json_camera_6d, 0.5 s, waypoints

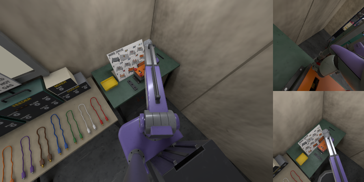R 191 -263 960, 1 49 87, 68 63 -37, 7, tips 27 41 118, 23 61 122, 7 67 124, -8 29 68, -17 31 60. Base. Camera 827, 0 -50 -86
{"arm": {"position": [0.191, -0.263, 0.960], "rotation": [0.731, -0.599, 0.327, 0.682, 0.633, -0.366], "gripper": 0.007, "thumb": [0.027, 0.041, 0.118], "index": [0.023, 0.061, 0.122], "middle": [0.007, 0.067, 0.124], "ring": [-0.008, 0.029, 0.068], "little": [-0.017, 0.031, 0.060]}, "base": [0.000, 0.000, 0.000]}

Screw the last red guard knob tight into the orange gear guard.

{"arm": {"position": [0.184, -0.260, 0.961], "rotation": [0.729, -0.592, 0.343, 0.684, 0.631, -0.365], "gripper": 0.043, "thumb": [0.011, 0.015, 0.123], "index": [0.023, 0.073, 0.123], "middle": [0.006, 0.074, 0.122], "ring": [-0.008, 0.032, 0.077], "little": [-0.018, 0.032, 0.067]}, "base": [0.000, 0.000, 0.001]}
